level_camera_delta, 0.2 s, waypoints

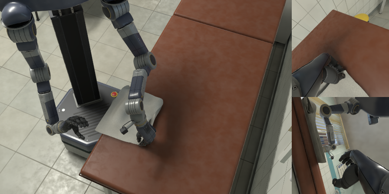R -294 1353 746, 70 -14 -70, 27 -86 44, 60, tips 15 9 125, 21 85 125, 4 85 125, -13 85 121, -28 87 109. L -16 1356 689, -26 96 10, -80 -27 54, 0, tips 15 -36 126, 21 -50 126, 4 -50 127, -13 -47 122, -28 -49 109. Camera 2073, 0 82 57, 100 0 0

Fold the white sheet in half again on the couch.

R501500499500500500499t500500500i500500500l500500500 L508505499501500499500t505462481i498520490m501513494r500500500l500500500
